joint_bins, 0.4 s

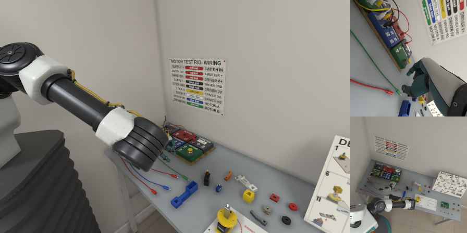R joints -48 49 117 -18 -78 82, 182 -523 92, -23 -40 -89, 67 -73 15, 17, tips 15 24 125, 15 69 126, 7 44 74, -10 40 66, -21 39 59. Torso joints 452. Base. Camera -463 -476 580, 91 -11 -41, -15 -99 -7

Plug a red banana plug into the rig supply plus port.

128 109 117 121 143 83 46 128 128 128 128 128 128 128 128 128 128 128 128 128 128 128 128 128 128 128
